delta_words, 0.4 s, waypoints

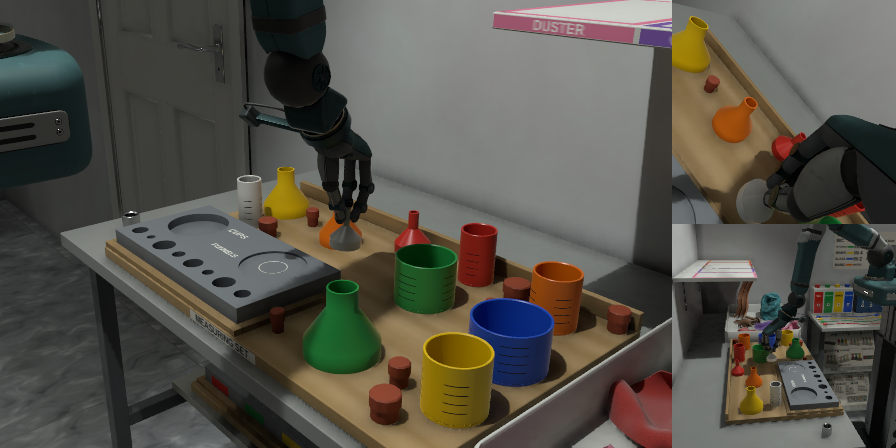R 13 355 946, 0 100 0, 61 0 80, 0, tips 15 40 124, 21 53 125, 4 55 126. Base. Camera 477, 0 37 93, 100 -1 0

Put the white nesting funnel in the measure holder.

R left 50 near 10 ccw 4t499504498i500498499m500497498 B500500500
